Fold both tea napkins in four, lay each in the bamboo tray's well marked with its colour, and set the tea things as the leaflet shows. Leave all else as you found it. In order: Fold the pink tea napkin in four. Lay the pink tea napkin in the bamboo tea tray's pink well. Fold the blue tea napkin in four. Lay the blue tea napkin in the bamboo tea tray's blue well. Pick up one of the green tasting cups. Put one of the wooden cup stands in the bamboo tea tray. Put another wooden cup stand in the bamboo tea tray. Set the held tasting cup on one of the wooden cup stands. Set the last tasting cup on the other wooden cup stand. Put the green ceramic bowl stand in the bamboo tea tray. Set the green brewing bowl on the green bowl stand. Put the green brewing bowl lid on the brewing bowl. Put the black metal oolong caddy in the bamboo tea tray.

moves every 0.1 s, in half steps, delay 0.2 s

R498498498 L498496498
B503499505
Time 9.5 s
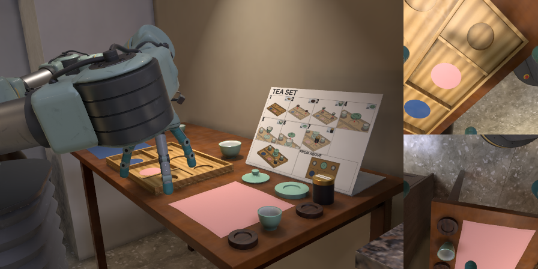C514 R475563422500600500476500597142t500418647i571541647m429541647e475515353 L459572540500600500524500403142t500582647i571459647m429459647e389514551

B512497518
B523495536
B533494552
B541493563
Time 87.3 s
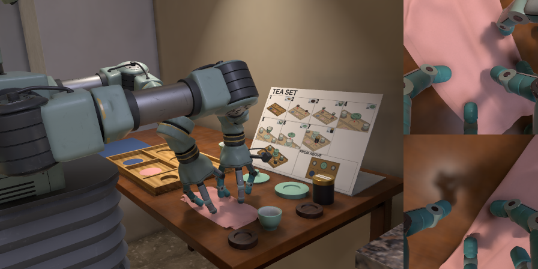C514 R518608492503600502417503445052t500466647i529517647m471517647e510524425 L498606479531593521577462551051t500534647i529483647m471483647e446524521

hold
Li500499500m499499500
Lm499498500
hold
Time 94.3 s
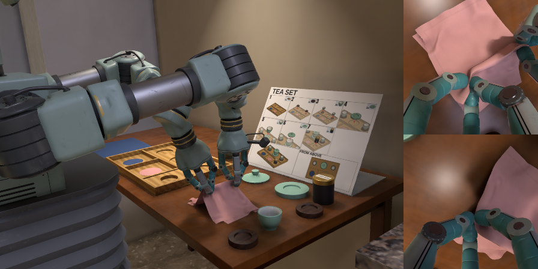C514 R517597491503600502417503445000t500497648i510508647m494502646e510516423 L497596478531593521577462551000t500505648i511494648m494498647e445516521

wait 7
R496488498 L498490500
R494480500 L496482500
R494466500 L494468502
R492460500 L492462502
R492454500e490470505 L492456502
R492454502e490470505 L490454501
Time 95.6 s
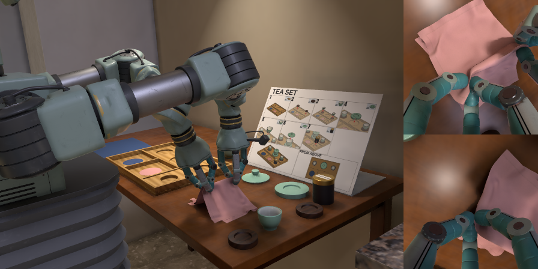C514 R517595491503600502417503445000t500497648i510508647m494502646e510515423 L497594478531593521577462551000t500505648i511494648m494498647e444514521

R490454501 L492454500
R490452501 L492452502
R490452501 L492454502
R490454499 L492452502
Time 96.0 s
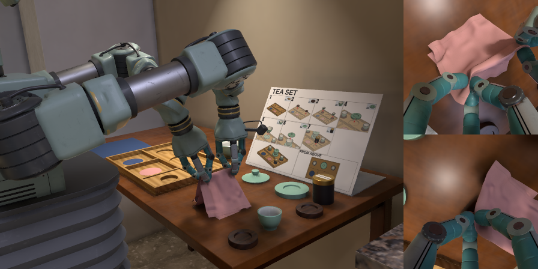C514 R516588492503600502417503445000t500497648i510508647m494502646e509509423 L496587478531593521577462551000t500505648i511494648m494498647e442509522

R490454501 L492452500
R492454502 L492456500
R492458502 L492460500
R494462500 L492464502
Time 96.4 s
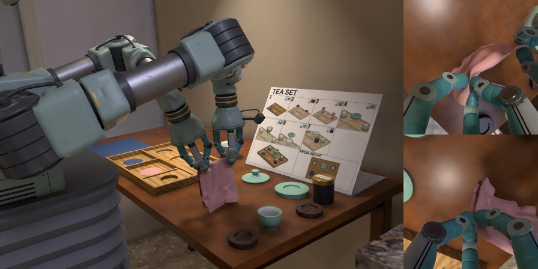C514 R514580492503600502417503445000t500497648i510508647m494502646e507504422 L495579479531593521577462551000t500505648i511494648m494498647e440504523

R494470498 L494470502
R496478498 L494478500
R496486500 L496486498
hold
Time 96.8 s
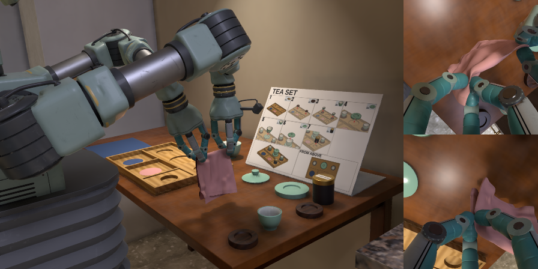C514 R513574492503600502417503445000t500497648i510508647m494502646e506501422 L494573479531593521577462551000t500505648i511494648m494498647e438500523

hold
hold
hold
hold
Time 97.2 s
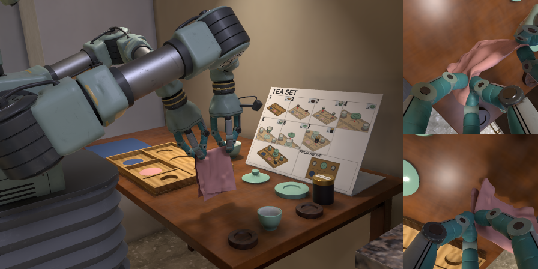C514 R513572493503600502417503445000t500497648i510508647m494502646e506500422 L493572479531593521577462551000t500505648i511494648m494498647e438499523

L498498500
B500502500
B500509500
B500520500
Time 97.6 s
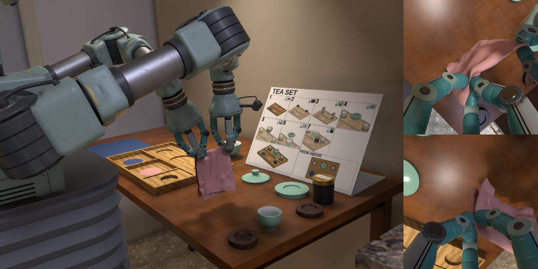C514 R513572493503600502417503445000t500497648i510508647m494502646e506500422 L493572479531593521577462551000t500505648i511494648m494498647e438499523

B500532500
B501543500
B501553500
B501561499
